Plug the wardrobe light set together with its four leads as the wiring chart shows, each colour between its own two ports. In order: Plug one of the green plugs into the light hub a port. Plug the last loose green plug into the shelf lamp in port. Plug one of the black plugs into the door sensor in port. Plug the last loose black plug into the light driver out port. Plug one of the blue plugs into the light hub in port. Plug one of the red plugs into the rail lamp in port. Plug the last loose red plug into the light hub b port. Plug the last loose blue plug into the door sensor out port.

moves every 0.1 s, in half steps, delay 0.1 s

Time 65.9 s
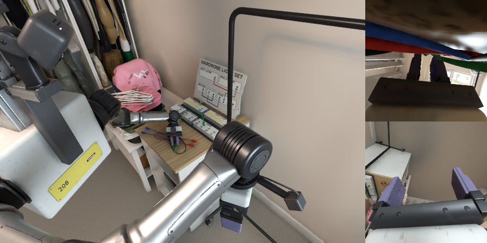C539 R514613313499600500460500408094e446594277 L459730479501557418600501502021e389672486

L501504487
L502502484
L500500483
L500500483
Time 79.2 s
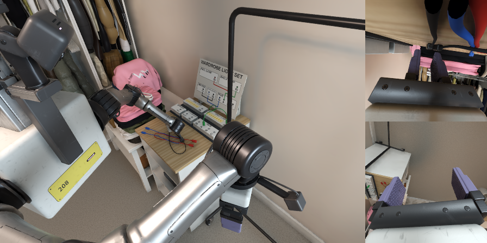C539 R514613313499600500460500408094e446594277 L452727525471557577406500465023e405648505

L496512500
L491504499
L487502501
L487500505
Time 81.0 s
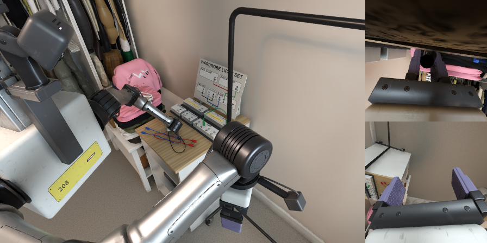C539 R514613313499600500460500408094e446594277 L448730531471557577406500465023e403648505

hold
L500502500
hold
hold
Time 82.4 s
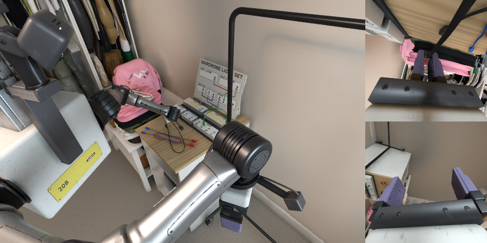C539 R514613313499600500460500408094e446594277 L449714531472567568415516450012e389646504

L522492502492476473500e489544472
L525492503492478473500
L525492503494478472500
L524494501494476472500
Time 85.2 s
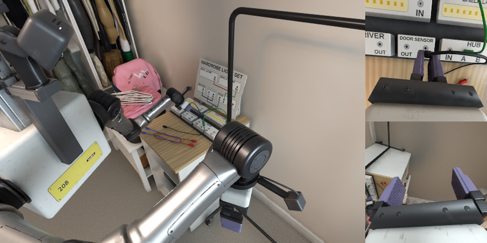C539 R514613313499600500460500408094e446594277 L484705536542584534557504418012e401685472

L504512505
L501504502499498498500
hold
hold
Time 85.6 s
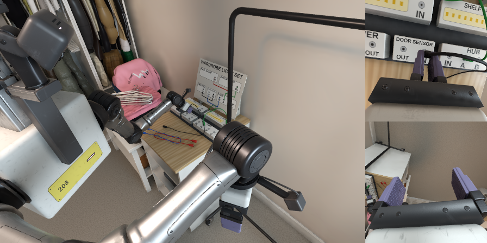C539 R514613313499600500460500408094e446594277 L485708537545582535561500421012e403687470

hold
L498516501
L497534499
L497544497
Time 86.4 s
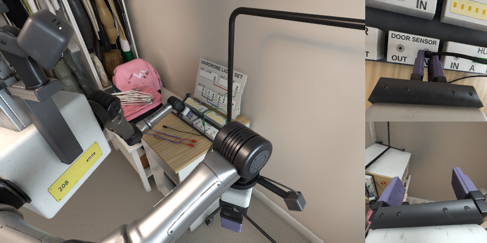C539 R514613313499600500460500408094e446594277 L485717537545582535561500421012e402688468

L504506500
L505506502
hold
L503504503
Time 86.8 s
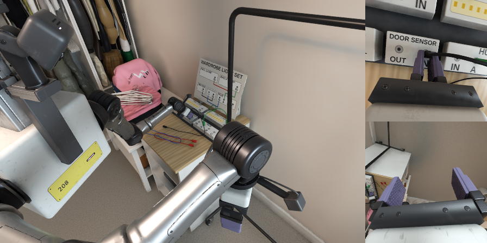C539 R514613313499600500460500408094e446594277 L486719537545582534561500421012e403688468

L501506502
hold
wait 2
L503508501
L503512501
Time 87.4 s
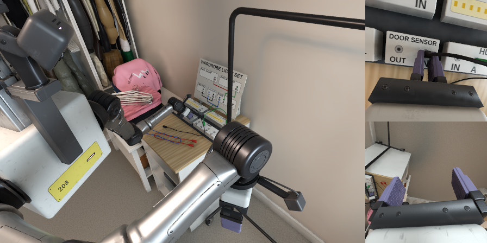C539 R514613313499600500460500408094e446594277 L486719537545582534561500421012e403688468

L503516501
L501520502
L501516502
hold
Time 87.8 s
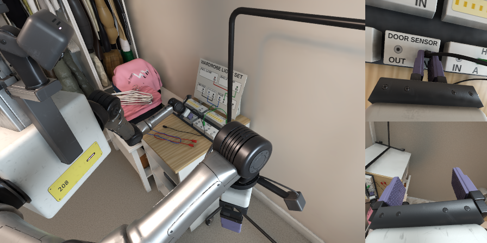C539 R514613313499600500460500408094e446594277 L486720537546582535561500421012e403689467

L503506501
L503498501
hold
hold
hold
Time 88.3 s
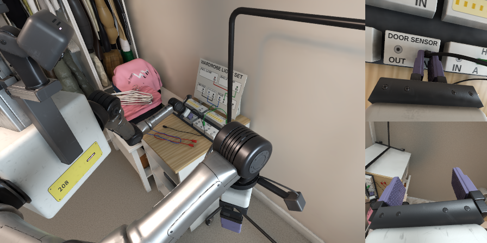C539 R514613313499600500460500408094e446594277 L486720537545582534561500421012e403688467

L503498501500500500515
L503498501500500500514
hold
hold
hold
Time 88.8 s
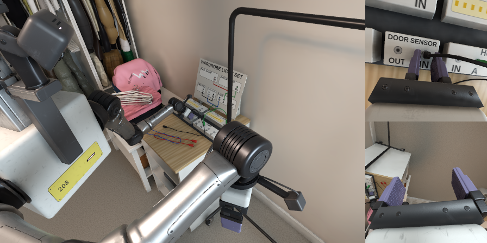C539 R514613313499600500460500408094e446594277 L486720537545582534561500421027e404688468

L497500499
hold
hold
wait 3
L494494496
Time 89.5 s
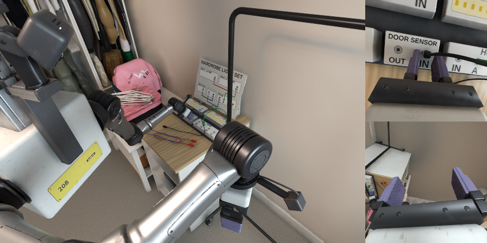C539 R514613313499600500460500408094e446594277 L486720537545582534561500421026e403688468

L486484490
L473470480501502502500
L466456472500504506500
L463442471499508513500
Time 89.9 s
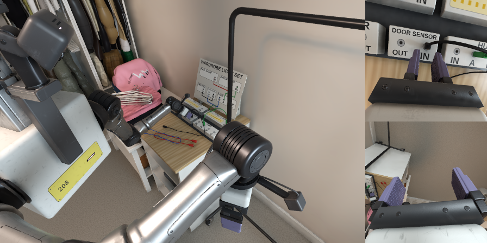C539 R514613313499600500460500408094e446594277 L482715534545583534560501420026e400689467

L467436474499512520500
L472446483499514526500
L474466488499516530500
L477484491497518531500
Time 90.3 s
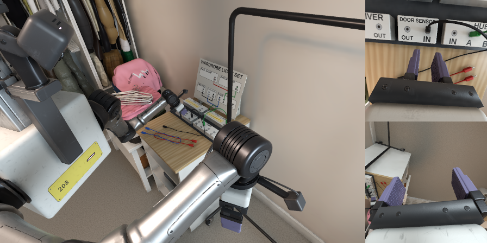C539 R514613313499600500460500408094e446594277 L475703529534589531552509415026e393685471

L478498493498518533514
L479504495498518533500
L479504495498518533500
L481504494497518531500
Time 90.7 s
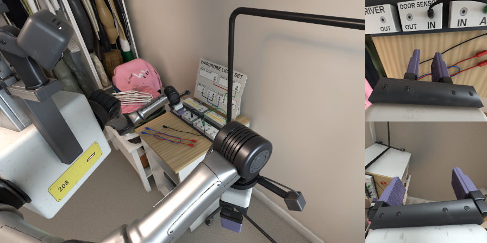C539 R514613313499600500460500408094e446594277 L470703528515595526537519409029e392679479

L481504494497518531500
L479504495498518533500
L479504495498518533500
L479504495499518532500
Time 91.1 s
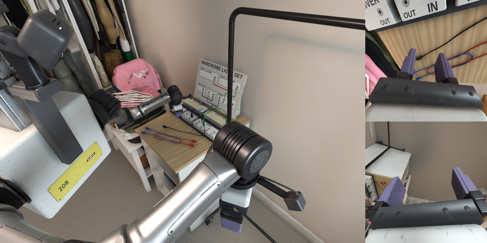C539 R514613313499600500460500408094e446594277 L465704527495597523519524405040e392673486

L479504495499518530500e503468531
L479502495498518533500e500454540
L480500497498518533500e504444545
L481500496499518530500e508446542
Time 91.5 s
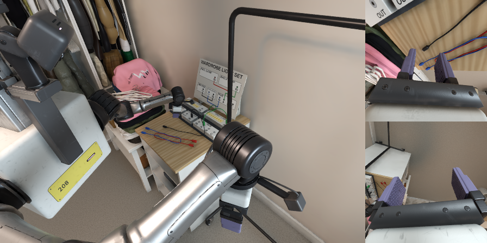C539 R514613313499600500460500408094e446594277 L461704526475594525499525403040e393666493

L479502495497516531500e512458532
L479502495498516533500
L480500497498518533500
L480500497497518531500
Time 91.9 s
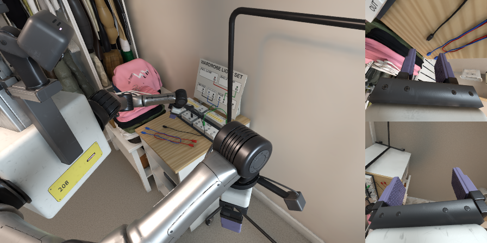C539 R514613313499600500460500408094e446594277 L456705525457586528481522404040e395656500

L480500497499518530500
L480500497499518530500
L481502496499518530500e522466519
L482512498499516530500e529466519
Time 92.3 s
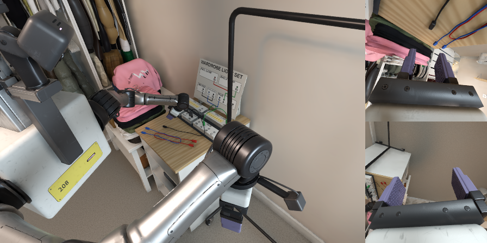C539 R514613313499600500460500408094e446594277 L452705524442574534464514408040e399651503

L484524502498516529500
L482542505497514527500e532492505
L484552504498512522500e541488506
L489546504499510515500e543484507
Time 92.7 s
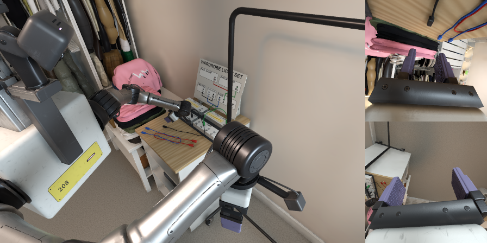C539 R514613313499600500460500408094e446594277 L448712525432561540452504412040e405647506

L495534504499506509500e536486505
L499518503500502504500e522492502
L500506500
hold
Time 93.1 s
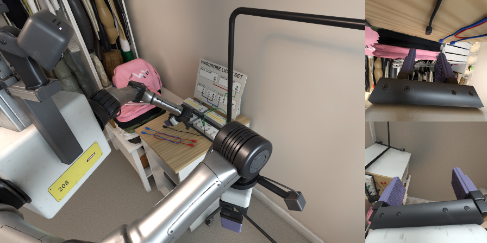C539 R514613313499600500460500408094e446594277 L447718525429557543448500414040e413644507

hold
L491512505500498500481
L483528513500496500500
L474540516500494500500
L472546517500494500500
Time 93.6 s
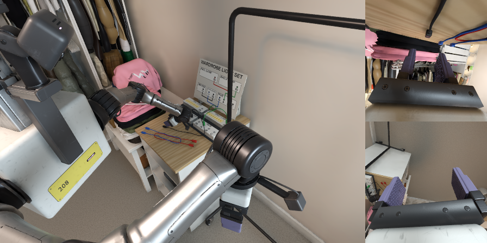C539 R514613313499600500460500408094e446594277 L445721527429557542450500414040e412645506

L473540514500496500500
L478528510
L486518508
L491512505
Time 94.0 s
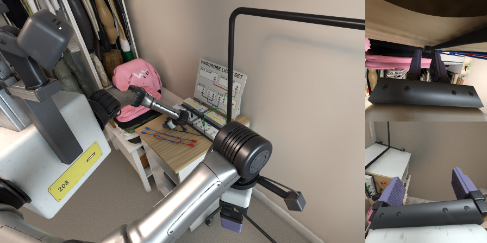C539 R514613313499600500460500408094e446594277 L439729530427557539453500412021e411650504

hold
hold
L500500500500500500479
hold
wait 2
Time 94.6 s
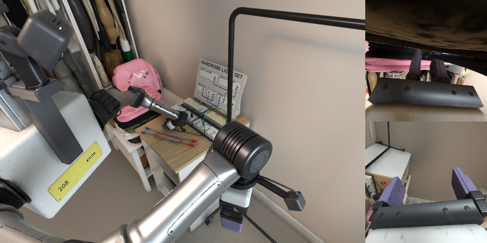C539 R514613313499600500460500408094e446594277 L438730530428557539452500412021e411650504

hold
hold
hold
hold
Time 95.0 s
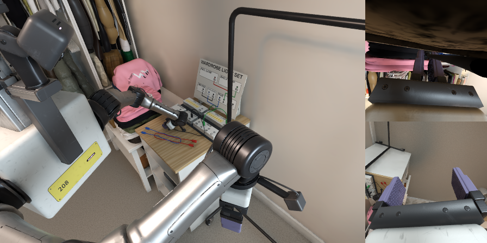C539 R514613313499600500460500408094e446594277 L438730530428557539452500412012e411650504

L502486499500498496500
L502468499501494491500
L502444499501492485500
L503428501501488480500
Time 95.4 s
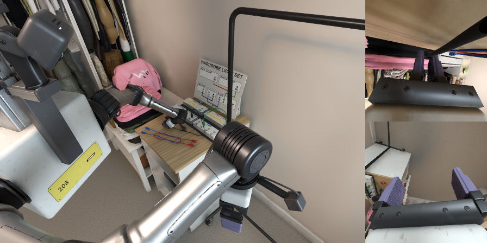C539 R514613313499600500460500408094e446594277 L439726530429560538455503411012e409648505

L505432507501486476500
L509446514503484473500
L514466520504482471500
L517480523502482467500e462518489
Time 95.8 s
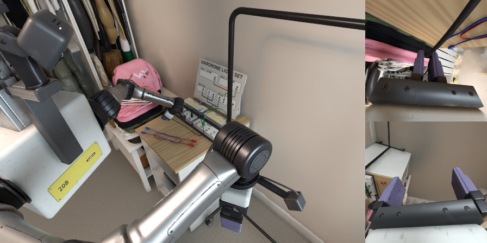C539 R514613313499600500460500408094e446594277 L441712532439572532466512407012e399639508

L518490525502482467500e461536481
L516494526502482467500e468532482
L518492525504482466500
L521490526504482466500e475530480
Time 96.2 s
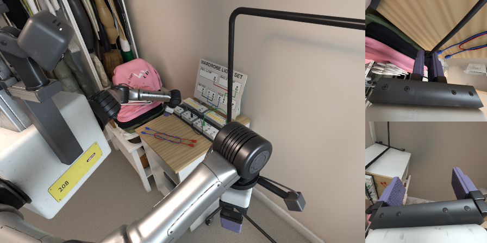C539 R514613313499600500460500408094e446594277 L444710537454585525483520403012e391644506

L520492524502482467500e479542474
L520494524502482467500e484536476
L521492526504482466500
L521488528504482466500
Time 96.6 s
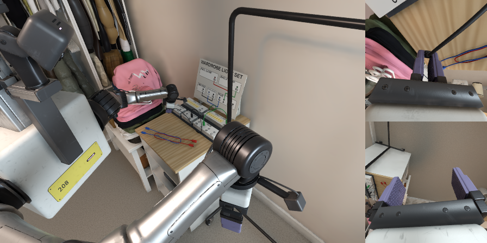C539 R514613313499600500460500408094e446594277 L449708543474594522502524403012e387651501

L520488529502482467500
L521488528502482467500
L521488526504482464500
L521488526504482464500
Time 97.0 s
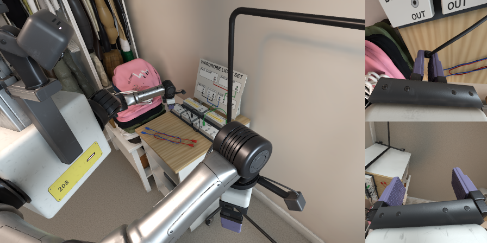C539 R514613313499600500460500408094e446594277 L454705549495597522522523405012e385656498

L519490527502482467500
L521488528502482467500
L521486528504482466500
L519488527504482466500
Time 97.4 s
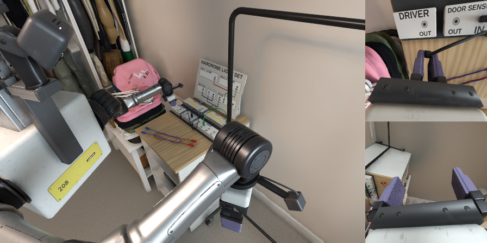C539 R514613313499600500460500408094e446594277 L458703555517596525539516410012e385660495

L519490527502482467500
L521496526502482467500
L522512524503484469500e507522485
L520526520505484473500e507522485
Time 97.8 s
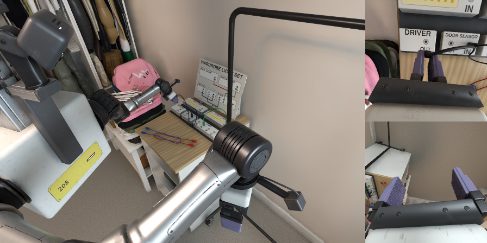C539 R514613313499600500460500408094e446594277 L462701561536588530554507416012e386666491

L516530515503488480500
L512526508501494487500
L507516502502496493500
L502506499
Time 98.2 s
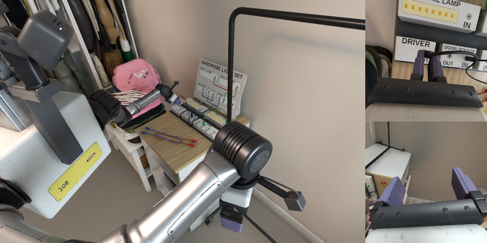C539 R514613313499600500460500408094e446594277 L466707564545582534561500420012e389670488

L500500500500500500500
hold
L500502500
L497518499
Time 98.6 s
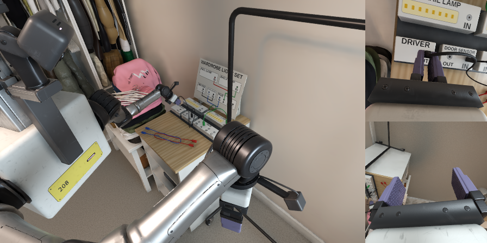C539 R514613313499600500460500408094e446594277 L466707564545582535561500421012e389671488

L497534497
L497542497
L495542498
L497530499
